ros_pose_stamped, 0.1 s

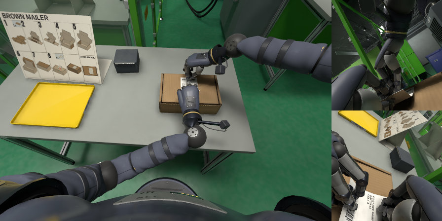R 591 -73 906, 4 10 -99, 32 94 11, 0, tips 13 50 121, 21 49 125, 3 49 124, -12 51 122, -28 53 110. L 517 -73 912, 78 1 -62, -61 -15 -78, 0, tips 15 -41 124, 24 -51 126, 6 -53 124, -10 -43 56, -22 -42 51. Camera 119 4 1388, 52 3 -85, 6 -100 0
right_pose: {position: {x: 0.5908, y: -0.0732, z: 0.9064}, orientation: {x: 0.165, y: 0.985, z: 0.052, w: 0.011}}
right_gripper: {position: 0.0000}
right_thumb: {thumb_x: 0.0133, thumb_y: 0.0500, thumb_z: 0.1206}
right_index: {index_x: 0.0214, index_y: 0.0494, index_z: 0.1251}
right_middle: {middle_x: 0.0032, middle_y: 0.0493, middle_z: 0.1242}
right_ring: {ring_x: -0.0124, ring_y: 0.0506, ring_z: 0.1215}
right_little: {little_x: -0.0281, little_y: 0.0534, little_z: 0.1095}
left_pose: {position: {x: 0.5170, y: -0.0725, z: 0.9115}, orientation: {x: -0.683, y: 0.586, z: -0.326, w: 0.288}}
left_gripper: {position: 0.0000}
left_thumb: {thumb_x: 0.0155, thumb_y: -0.0410, thumb_z: 0.1238}
left_index: {index_x: 0.0236, index_y: -0.0507, index_z: 0.1259}
left_middle: {middle_x: 0.0063, middle_y: -0.0531, middle_z: 0.1242}
left_ring: {ring_x: -0.0100, ring_y: -0.0431, ring_z: 0.0560}
left_little: {little_x: -0.0220, little_y: -0.0421, little_z: 0.0506}

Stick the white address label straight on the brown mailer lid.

right_pose: {position: {x: 0.5910, y: -0.0733, z: 0.9023}, orientation: {x: 0.165, y: 0.985, z: 0.052, w: 0.011}}
right_thumb: {thumb_x: 0.0203, thumb_y: 0.0791, thumb_z: 0.1011}
right_index: {index_x: 0.0186, index_y: 0.0282, index_z: 0.1139}
right_middle: {middle_x: 0.0048, middle_y: 0.0394, middle_z: 0.1191}
right_ring: {ring_x: -0.0124, ring_y: 0.0514, ring_z: 0.1215}
right_little: {little_x: -0.0275, little_y: 0.0542, little_z: 0.1095}
left_pose: {position: {x: 0.5171, y: -0.0724, z: 0.9115}, orientation: {x: -0.683, y: 0.586, z: -0.326, w: 0.288}}
left_gripper: {position: 0.0002}
left_thumb: {thumb_x: 0.0189, thumb_y: -0.0529, thumb_z: 0.1196}
left_index: {index_x: 0.0215, index_y: -0.0425, index_z: 0.1223}
left_middle: {middle_x: 0.0059, middle_y: -0.0486, middle_z: 0.1219}
left_ring: {ring_x: -0.0101, ring_y: -0.0433, ring_z: 0.0560}
left_little: {little_x: -0.0213, little_y: -0.0413, little_z: 0.0509}
